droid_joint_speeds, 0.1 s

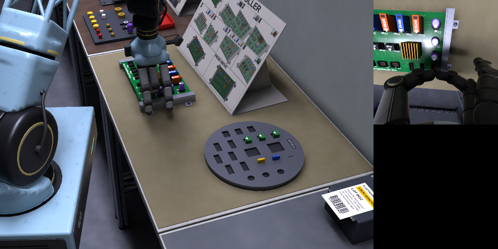R joints -63 39 7 112 -5 28 145, 275 583 64, -2 4 -100, 30 -95 -5, 0, tips 0 -13 158, 30 97 176, 0 9 160, -30 95 176. Torso joints 580. Camera 346 -684 919, 2 79 -62, 100 -3 0

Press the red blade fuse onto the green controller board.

[-0.06, 0.06, -0.02, -0.03, 0.00, -0.03, 0.04, 1.00, 0.000, 0.000, 0.000, 0.000, 0.000, 0.000, 0.000, 0.000, 0.000, 0.000, 0.000, 0.000, 0.000]
